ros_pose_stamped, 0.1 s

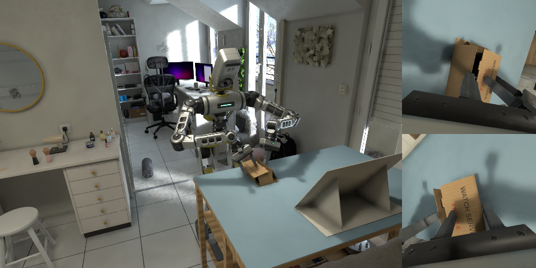R 473 -25 62, 34 38 -86, 3 -92 -40, 60. L 472 70 80, 27 -38 -88, 2 -91 40, 0. Base. Camera 1531 -632 724, -89 28 -35, 32 94 -6
right_pose: {position: {x: 0.4727, y: -0.0247, z: 0.0616}, orientation: {x: -0.964, y: 0.021, z: -0.172, w: 0.203}}
right_gripper: {position: 0.0598}
left_pose: {position: {x: 0.4723, y: 0.0700, z: 0.0800}, orientation: {x: 0.970, y: 0.040, z: 0.131, w: 0.203}}
left_gripper: {position: 0.0000}
base: {forward: 0.0000, left: 0.0000, turn_left: 0.000}

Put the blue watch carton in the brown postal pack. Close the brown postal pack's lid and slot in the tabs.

right_pose: {position: {x: 0.4729, y: -0.0111, z: 0.0612}, orientation: {x: -0.970, y: 0.017, z: -0.169, w: 0.174}}
right_gripper: {position: 0.0603}
left_pose: {position: {x: 0.4715, y: 0.0710, z: 0.0693}, orientation: {x: 0.972, y: 0.040, z: 0.125, w: 0.195}}
left_gripper: {position: 0.0001}
base: {forward: 0.0000, left: 0.0001, turn_left: 0.000}
